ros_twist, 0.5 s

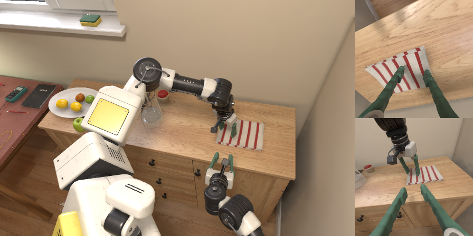R 570 204 124, 61 66 -43, 73 -68 0, 40. L 703 352 56, 20 6 -98, -26 97 0, 56. Camera 238 -212 1038, 23 60 -77, 87 -47 -11

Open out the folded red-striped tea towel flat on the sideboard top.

right_twist: {linear: {x: 0.027, y: 0.037, z: -0.042}, angular: {x: 0.07, y: -0.08, z: -0.01}}
right_gripper: {position: 0.040}
left_twist: {linear: {x: 0.001, y: -0.006, z: -0.056}, angular: {x: 0.00, y: 0.00, z: 0.00}}
left_gripper: {position: 0.056}
